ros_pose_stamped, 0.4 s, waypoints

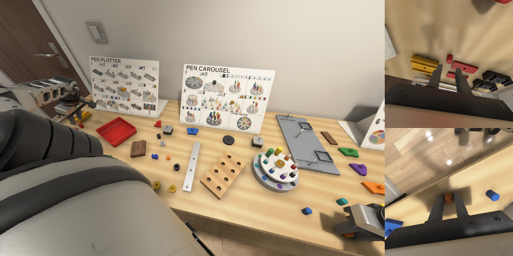R 425 -259 798, 0 0 -100, -25 97 0, 26. L 99 818 837, -22 34 -91, -84 -55 0, 31. Base. Head 40 45. Camera 102 52 1268, 54 45 -71, 64 -77 0
right_pose: {position: {x: 0.4248, y: -0.2590, z: 0.7977}, orientation: {x: -0.124, y: 0.992, z: -0.001, w: 0.001}}
right_gripper: {position: 0.0257}
left_pose: {position: {x: 0.0995, y: 0.8183, z: 0.8372}, orientation: {x: -0.861, y: 0.465, z: 0.182, w: 0.100}}
left_gripper: {position: 0.0315}
base: {forward: 0.0000, left: 0.0000, turn_left: 0.000}
head: {pan: 0.697, tilt: 0.786}

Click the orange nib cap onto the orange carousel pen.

right_pose: {position: {x: 0.4249, y: -0.2591, z: 0.8097}, orientation: {x: -0.123, y: 0.992, z: -0.001, w: 0.001}}
right_gripper: {position: 0.0004}
